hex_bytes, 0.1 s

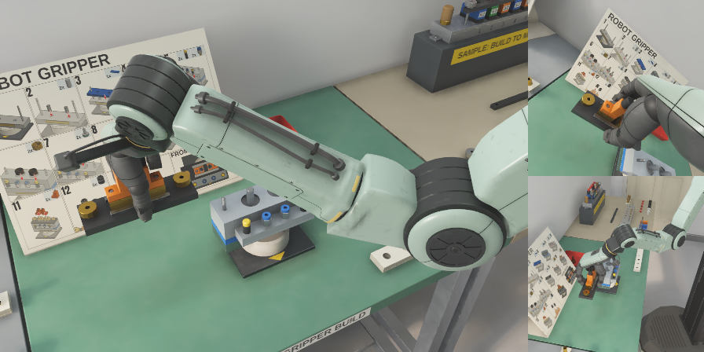R -191 507 542, 0 100 0, -45 0 89, 50, tips 19 20 149, 31 89 150, 9 89 150, -13 51 67. Camera 1524, 0 66 75, 100 1 0

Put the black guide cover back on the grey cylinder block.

75881C7E1800800800B2F800800800800800800800800800800800800
